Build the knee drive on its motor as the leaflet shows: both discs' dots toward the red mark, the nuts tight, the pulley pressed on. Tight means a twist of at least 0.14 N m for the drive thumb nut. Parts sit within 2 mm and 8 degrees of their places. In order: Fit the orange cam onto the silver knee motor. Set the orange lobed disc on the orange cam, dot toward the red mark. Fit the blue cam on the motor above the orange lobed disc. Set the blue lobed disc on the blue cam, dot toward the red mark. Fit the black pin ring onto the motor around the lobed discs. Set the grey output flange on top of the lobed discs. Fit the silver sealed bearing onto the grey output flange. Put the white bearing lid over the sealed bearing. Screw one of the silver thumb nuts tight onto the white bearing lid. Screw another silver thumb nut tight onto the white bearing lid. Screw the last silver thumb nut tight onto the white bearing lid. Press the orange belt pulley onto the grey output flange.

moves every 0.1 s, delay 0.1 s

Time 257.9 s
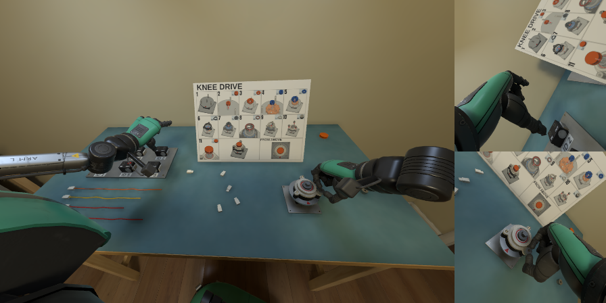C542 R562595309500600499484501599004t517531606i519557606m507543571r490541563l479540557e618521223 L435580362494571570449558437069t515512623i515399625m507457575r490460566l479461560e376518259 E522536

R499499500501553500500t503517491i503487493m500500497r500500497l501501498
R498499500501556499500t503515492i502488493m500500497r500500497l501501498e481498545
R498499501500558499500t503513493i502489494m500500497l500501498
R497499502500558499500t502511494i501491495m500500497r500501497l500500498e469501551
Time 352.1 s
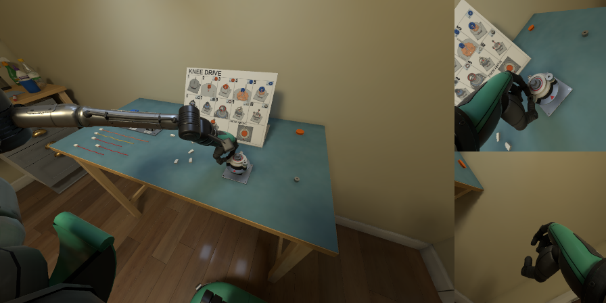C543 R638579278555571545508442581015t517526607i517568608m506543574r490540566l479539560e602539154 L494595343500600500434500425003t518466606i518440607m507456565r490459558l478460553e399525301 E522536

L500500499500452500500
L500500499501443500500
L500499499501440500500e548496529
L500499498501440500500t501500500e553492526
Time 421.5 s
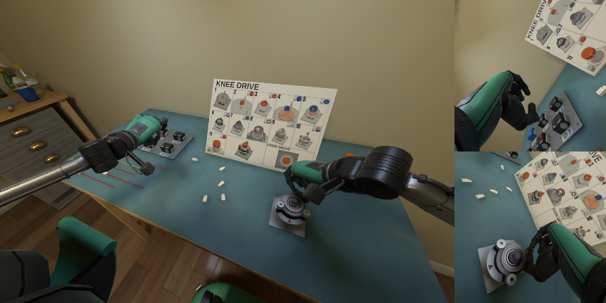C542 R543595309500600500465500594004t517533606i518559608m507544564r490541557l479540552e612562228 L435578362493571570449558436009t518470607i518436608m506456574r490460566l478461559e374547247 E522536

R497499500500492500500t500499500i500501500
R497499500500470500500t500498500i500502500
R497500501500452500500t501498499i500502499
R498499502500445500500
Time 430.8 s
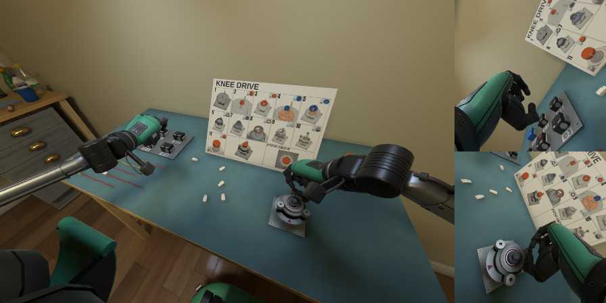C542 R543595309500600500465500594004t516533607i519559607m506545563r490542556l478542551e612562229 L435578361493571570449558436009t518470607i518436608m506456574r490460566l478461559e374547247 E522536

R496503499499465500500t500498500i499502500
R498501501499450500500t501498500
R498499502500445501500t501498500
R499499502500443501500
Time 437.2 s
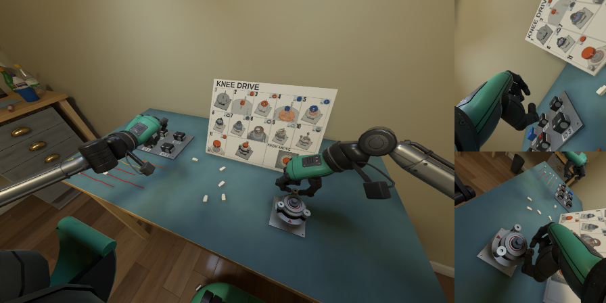C542 R542596309501600500402501521009t518529607i518561607m507545563r490542556l478542551e610561236 L435578362493571570449558436009t518470607i518436608m506456574r490460566l478461559e374547247 E522536

R498499500500441501500i500499500m500499505r500499504l500498504
R498499500500458500500t500504498i501497499m500499511r500499509l501498508
R499499500499484499500t501513494i502490495m500499508r500499507l501498506
R501500499499515499500t501521489i503484490m500500502r500501501l501500501
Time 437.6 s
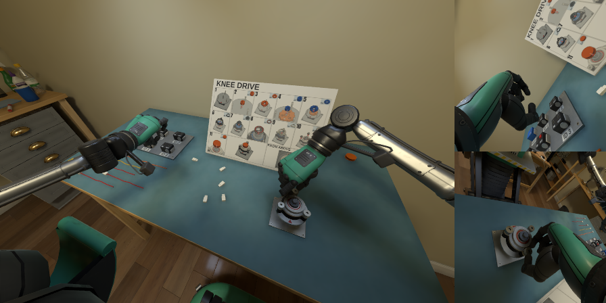C543 R541595309499600501411500455007t518530607i519560607m507543570r490540562l479539557e600560251 L435578361493571570449558436009t518470607i518436608m506456574r490460566l478461559e374547246 E522536

R502501498500540499500t502523487i503483489m500500497r500500497e523502471
R502501498500554498500t502519490i502487492r500500497l501500497
R502501498500558499500t504519490i502486492m500500497r500500497l501501498
R501502497500558500500t505517491i502487493m500500497l500501498
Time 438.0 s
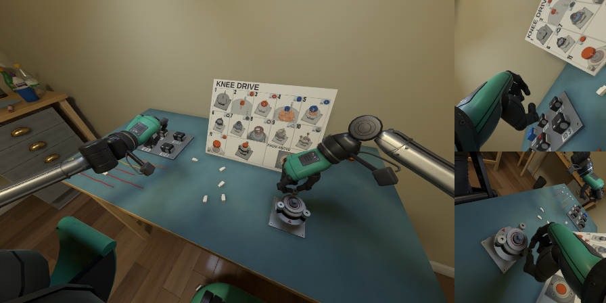C542 R542595310501600500400501500004t515532607i520558606m507544569r490541561l479540556e606561242 L435578362493571570449558436009t518470607i518436608m506456574r490460566l478461559e374547246 E522536

R500502497500556500500t505515492i502488494m500500497r500501497l500500498
R500502496500556500500t505513493i502490495m500500497l500500498e507505478
R499502496500557499500t504511494i501492496m500500497e500513488
R498502496500544500500t502505497i499495498m500500499
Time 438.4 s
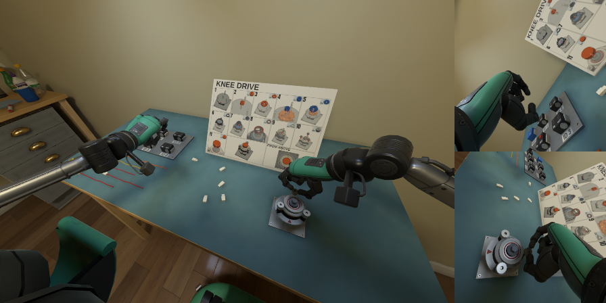C542 R543595310500600500440500580003t515533607i520559607m507544565r490541558l479540553e612561229 L435578362493571570449558436009t518470607i518436608m506456574r490460566l478461559e374547246 E522536

R497502497501524500500t500499500i500499500m500500502r500500501l500500501
R497502498500494500500i500501500
R496502499500466500500t500497500
R498501501500450500500i500501499
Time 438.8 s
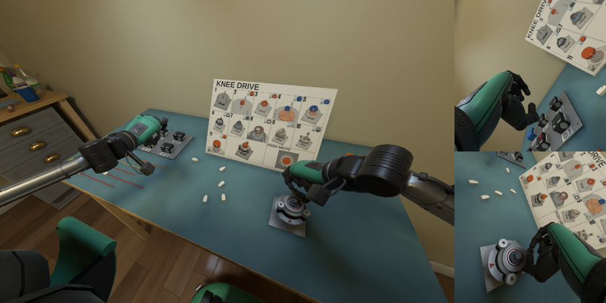C542 R542595309500600499460500592005t515532607i518560607m507544566r490541558l479540553e612564228 L435578362493571570449558436009t518470607i518436608m506456574r490460566l478461559e374547247 E522536

R499501501500444500500
R499499502500443501500t500499500i500501500
R499499502500442501500
R498499501500441501500
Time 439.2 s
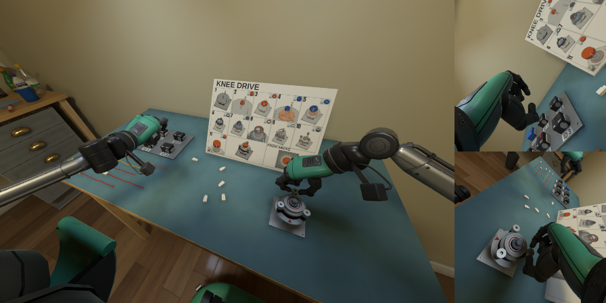C542 R542596309501600500404501528008t515529607i518561607m507544566r490541559l478540554e610562234 L435578362493571570449558436009t518470607i518436608m506456574r490460566l478461559e374547247 E522536

R498499500500440501500
R499499499499452501500t502501499i499501501m499500508r500499507l500499506
R499499499499476500500t503507497i501496499m499500507r500499506l500499505
R500500499500505499500t503515493i502488494m500500503r500500503l500500502
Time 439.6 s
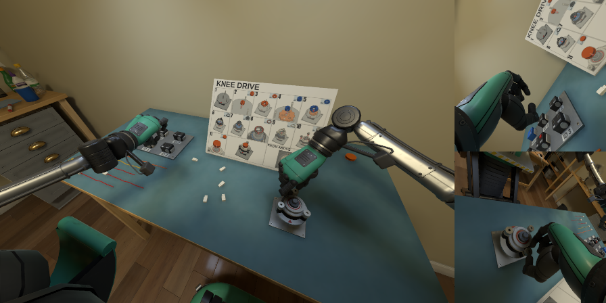C542 R541595309499600500410499456008t516529606i518561607m506543570r490540562l478539556e600561250 L435578361493571570449558436009t518470607i518436608m506456574r490460566l478461559e374547246 E522536

R502500499500533498500t503522489i504481489m500500497r500500497l501501498e519502477
R502500498500551499500t503522488i503484490r500500497
R502500498500558499500i503484491m500500497r500500497l501501498
R501501497500558500500t505520489i503485491m500500497r500500497l500500498
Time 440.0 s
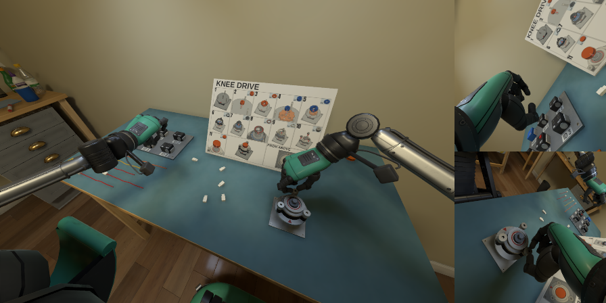C542 R542595310501600500400501505004t515532607i519558606m506543569r490540561l479540556e605562243 L435578361493571570449558436009t518470607i518436608m506456574r490460566l478461559e374547246 E522536

R500502497500556500500t505517490i502486492m500500497l500500498
R500502496500555500500t505513492i502489494m500500497r500501497l500500498
R499502496500555500500t505511494i501491496m500500497l500501498
R498501496501549500500t504509495i499493496r499501498l500501498
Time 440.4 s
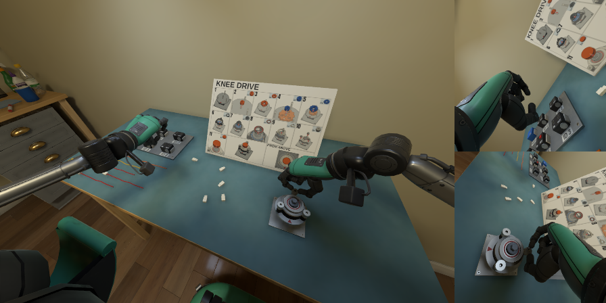C542 R543595310501600500427501569003t515533607i520558607m506543566r491541559l479540554e612562230 L435578362493571570449558436009t518470607i518436608m506456574r490460566l478461559e374547246 E522536

R497501496501529500500t505508496i499494497m500501498r499501498l500501498
R496501498501511500500t504507496i500494497
R496501498m500501499r500501499
Ri501495497m500501499r500501499
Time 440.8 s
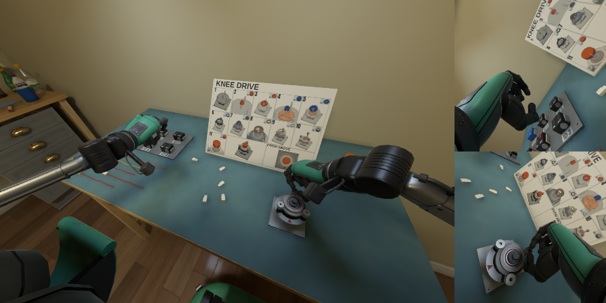C542 R543595309500600500465500594003t515533607i519559607m506544564r490542556l478542551e612563228 L435578362493571570449558436009t518470607i518436608m506456574r490460566l478461559e374547247 E522536

R499499500t504506496
hold
hold
hold
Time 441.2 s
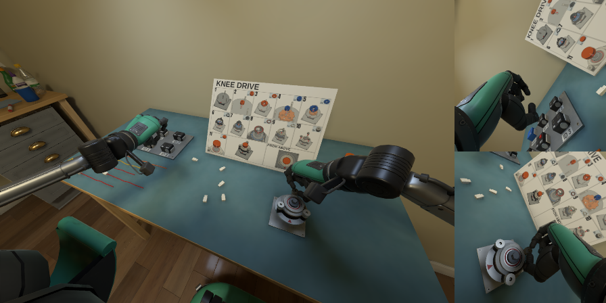C542 R544595309500600500465500594004t516533607i519559607m506545563r490543556l478542551e612563228 L435578361493571570449558436009t518470607i518436608m506456574r490460566l478461559e374547246 E522536

R500500500500500500500
hold
hold
hold
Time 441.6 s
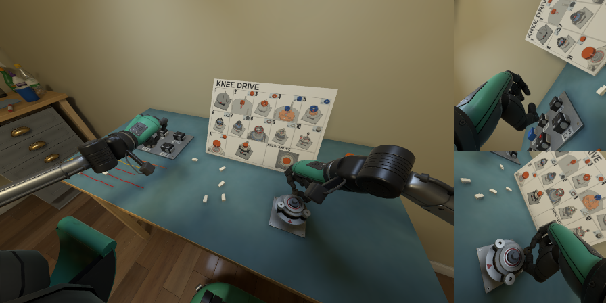C542 R544595309500600500465500594004t517533607i519559607m506545563r490543556l478542551e612563228 L435578362493571570449558436009t518470607i518436608m506456574r490460566l478461559e374547247 E522536

R500500500
hold
hold
hold
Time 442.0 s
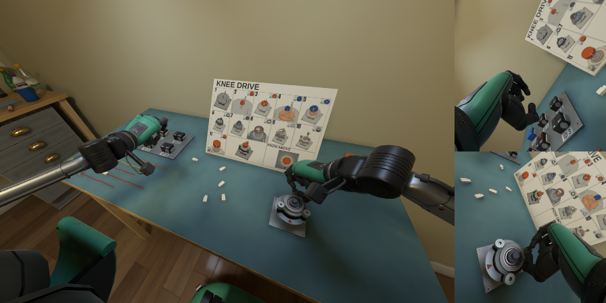C542 R544595309500600500465500594004t517533607i519559607m506545563r490543556l478542551e612563228 L435578362493571570449558436009t518470607i518436608m506456574r490460566l478461559e374547246 E522536

Rt502506497i501494498
R497500499500501500500t501503499i500497499
R495501498500499500500t499500500i499500500
R494501497499479500500t500499500i500501500
R494501498499457500500t501498500i500502500
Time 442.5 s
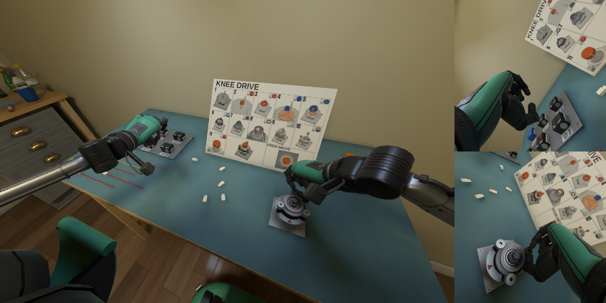C542 R543595309500600500462500592005t516533607i518560607m506545563r490543556l478542551e612563228 L435578362493571570449558436009t518470607i518436608m506456574r490460566l478461559e374547246 E522536

R497500500500446501500
R498499502500444501500
R499499502500443501500t500499500
R498499501500442501500
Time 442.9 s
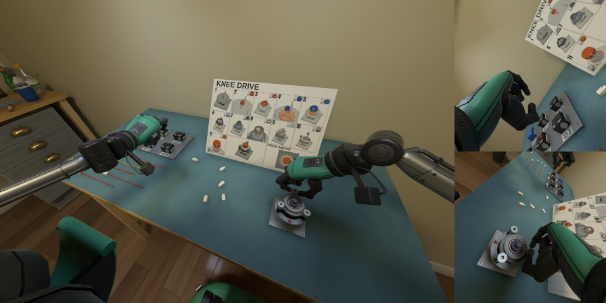C542 R542596309501600500408501539008t518530607i518561607m506545563r490543556l478542551e611561232 L435578362493571570449558436009t518470607i518436608m506456574r490460566l478461559e374547247 E522536

R498499501500441501500t499500499
R498499500499442501500i500499501m500498509r500498507l501498506
R498499500499461500500t500503498i500499500m500498511r500498510l501497508
R499499500499487499500t501510496i501493497m500499508r500498508l501498506
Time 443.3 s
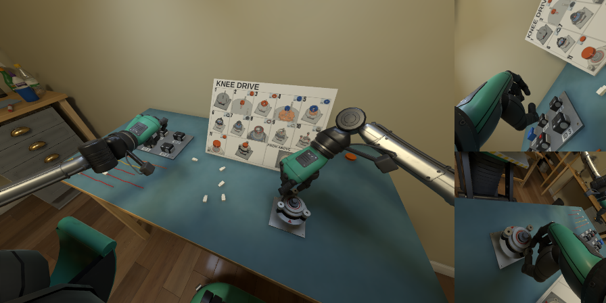C542 R541595309499600500408500460007t518530606i518561608m506544567r490541559l479540554e601561248 L435578361493571570449558436009t518470607i518436608m506456574r490460566l478461559e374547246 E522536

R501500499500517499500t502518492i503486492m500501500r500500501l500500501
R501500498500542499500t502524486i504481487m500500497r500500497l500500497e523503470
R501500498500554499500t503521489i503485491m500500497
R501501497500557500500t504519490i501486492m500500497r500500497l501501498
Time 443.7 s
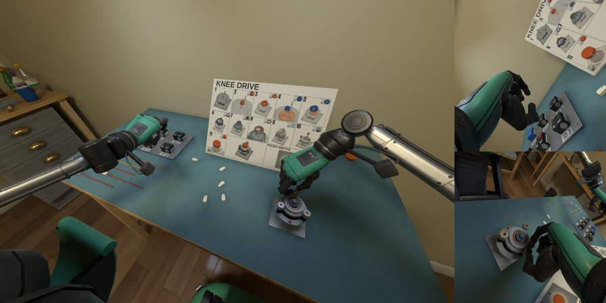C543 R541595310500600500402500482004t516532606i521558606m506544570r490540563l479539557e603561245 L435578361493571570449558436009t518470607i518436608m506456574r490460566l479461559e374547246 E522536

R501501497500557500500t504518491i502487493m500500497r500500497l501501498
R500501497500557500500t504516491i503488493m500500497l501501498
R499502496500556499500t504514492i502489494m500500497r500501497l500500498
R498502495500555500500t503512494i500490495m500500497r500500498
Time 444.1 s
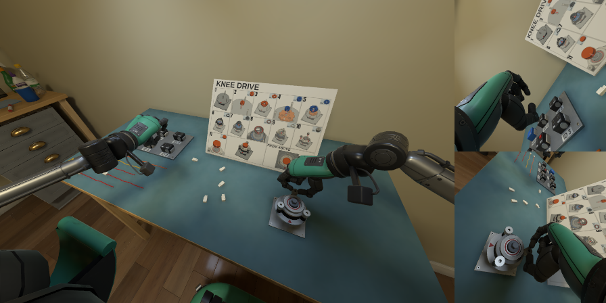C542 R543595310501600500426501568003t516533607i522559607m506543566r490540559l479540554e612561231 L435578362493571570449558436009t518470607i518436608m506456574r490460566l479461559e374547246 E522536

R497501496501542500500t502506497i497495497m500500499r500500499
R498501498501522500500t501500500i501499500m500500502r500500501l500500501
R497501498500494500500t500498501i501500500
R496502499500468500500t501497501i501501500r500500501
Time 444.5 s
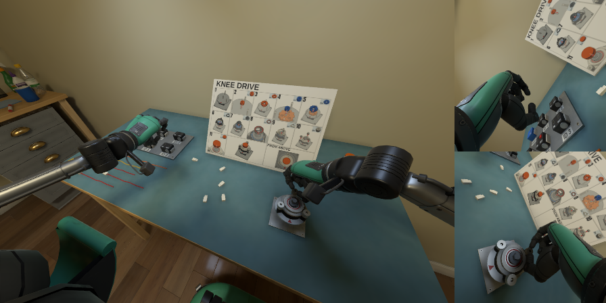C542 R543595309500600500464500593004t515533606i519560608m506543566r490540558l479540553e612563229 L435578362493571570449558436009t518470607i518436608m506456574r490460566l479461559e374547247 E522536

R498501500500452500500i501501500
R499500501500446501500i500502500r500500501
R499500502500443501500i500502500m500500501l500500501
R499499502500442501500m500500502r500500502
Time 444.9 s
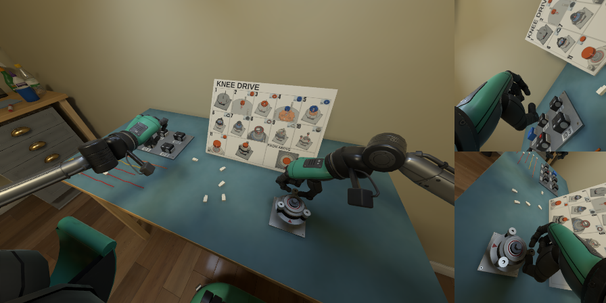C542 R542596309501600499413501549007t516530607i520561608m506544567r490541559l479540554e612561231 L435578362493571570449558436009t518470607i518436608m506456574r490460566l479461559e374547247 E522536

R498499501500441501500t500500499
R497499500500440501500
R497499500499450501500t501502498i499499500m500500506r500500505l500499505e474493538
R499499499499474500500t501507497i499496498m500500505r500500504l500499504
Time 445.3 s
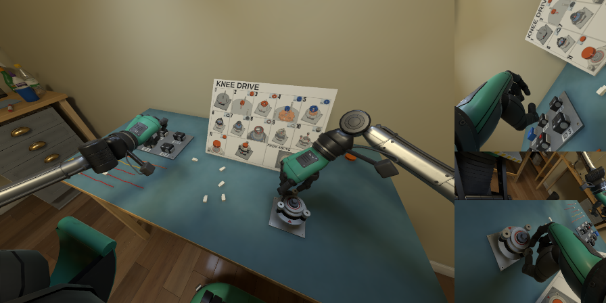C542 R541595309500600501406500467008t517530607i519562608m506544569r490540561l479540555e603561246 L435578361493571570449558436009t518470607i518436608m506456574r490460566l479461559e374547246 E522536

R501499498500502499500t502515493i501488494m500500501r500500501l500500502
R502499498500530499500t503522488i503482489m500500497r500500497l501501497
R501500498500549499500t504524486i504484490l501501497
R501500498500557499500t504522488i503485491m500500497r500500497
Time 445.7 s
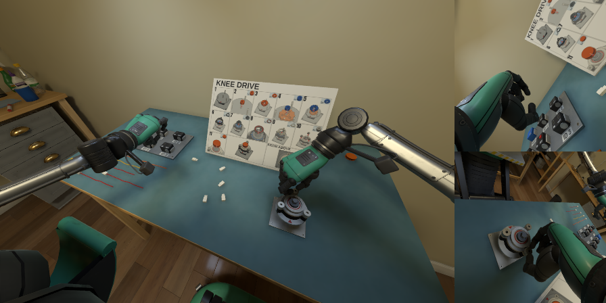C543 R541595309500600500402500482004t515532606i519558606m506543571r490540562l479540557e602560247 L435578361493571570449558436009t518470607i518436608m506456574r490460566l479461559e374547246 E522536

R501500497500558500500t505521488m500500497r500500497l500500498e525497459
R500501496500557500500t505519489i503486492m500500497l500500498
R499501496500556500500t505516491i502488494m500500497r500500497l500500498e511501473
R499502496500557500500t505514492i502490495m500500497l500501498e502512483
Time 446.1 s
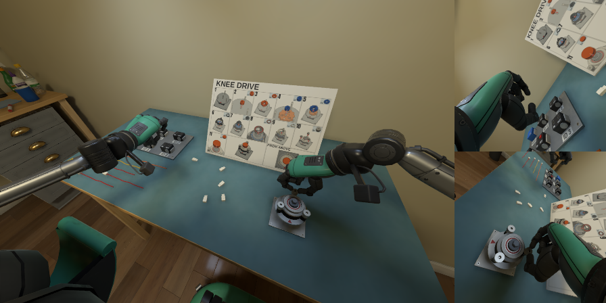C542 R542595310501600500414501551003t515533607i519559606m506543567r491540560l479540554e612560232 L435578361493571570449558436009t518470607i518436608m506456574r490460566l479461559e374547246 E522536

R498501496501551500500t505512493i502491496m500500497r499501498l500501498e497514493
R497501497501530500500t505511494i502493497m500501498
R496501498501511500500t505509494m500501498l500501499
Ri501494497r500501499l500501499
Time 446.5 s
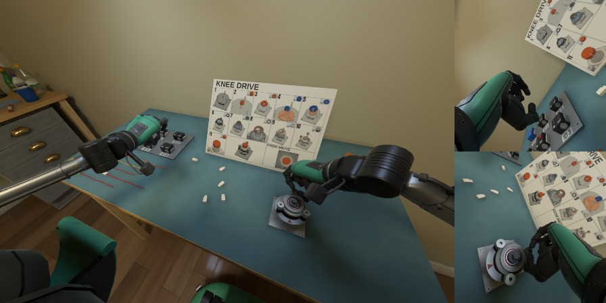C542 R543595309500600500464500593003t515533607i519559607m506544564r490541557l478541552e612563228 L435578362493571570449558436009t518470607i518436608m506456574r490460566l479461559e374547246 E522536

Rt505509495i500494497m500501499
R499499500r500501499
R499499500r500502499
Rt504509495
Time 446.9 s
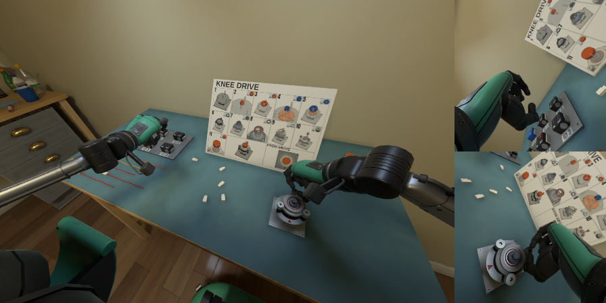C542 R543595309500600500465500594004t516533607i519559606m506545563r490542556l478542551e612563228 L435578362493571570449558436009t518470607i518436608m506456574r490460566l479461559e374547247 E522536

hold
R500500500500500500500
hold
hold
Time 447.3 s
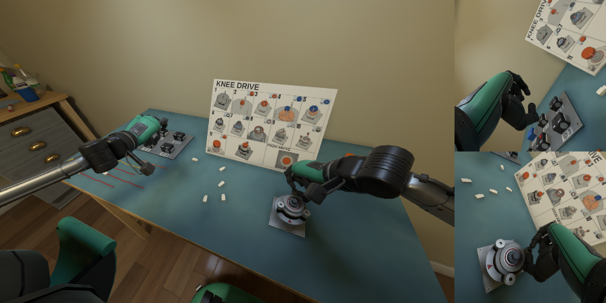C542 R543595309500600500465500594004t517533607i518559606m506545563r490543556l478542551e612563228 L435578362493571570449558436009t518470607i518436608m506456574r490460566l479461559e374547247 E522536

hold
R500500500500500500500
hold
hold
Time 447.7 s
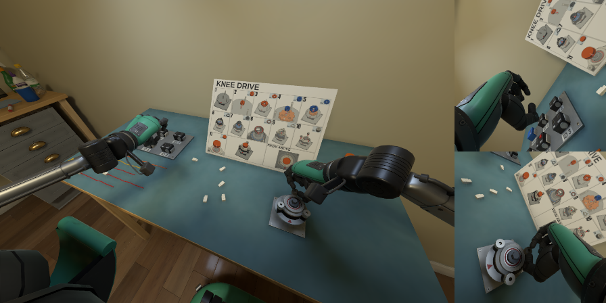C542 R544595309500600500464500593004t517533607i518559606m506545563r490543556l478542551e612563228 L435578362493571570449558436009t518470607i518436608m506456574r490460566l479461559e374547247 E522536

hold
Rt502508495
R497500499500502500500t501504498i501497499
R495501498500500500500t499500500i500499500
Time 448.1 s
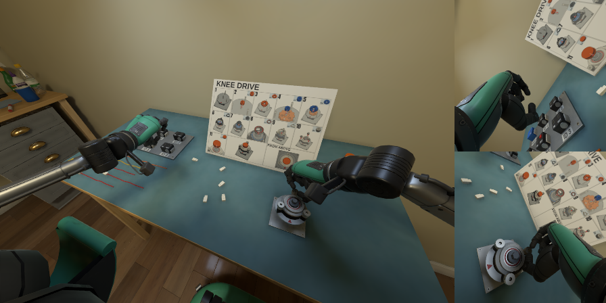C542 R544595309500600500465500594004t517533607i518559606m506545563r490543556l478542551e612563228 L435578362493571570449558436009t518470607i518436608m506456574r490460566l479461559e374547247 E522536

R494501498499479500500t500499500i500501500
R495501498499457500500t501498500i500502500
R497500500500446501500t502498500
R498499501500444501500t501498500i500501500m500500501r500500501
